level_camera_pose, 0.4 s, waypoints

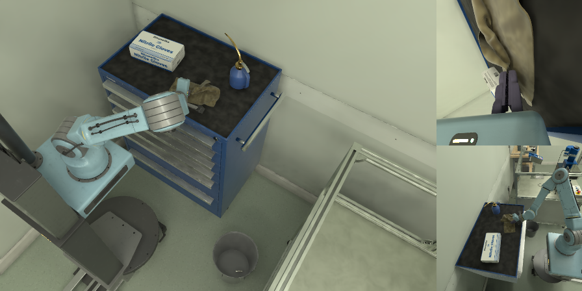R -102 1108 952, 28 53 80, -16 85 -51, 2. Base. Camera 2095, 2 85 53, 100 -2 0
R475777488528553580484585449002 B500500500

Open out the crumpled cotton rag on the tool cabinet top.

R475777488528553580484585449017
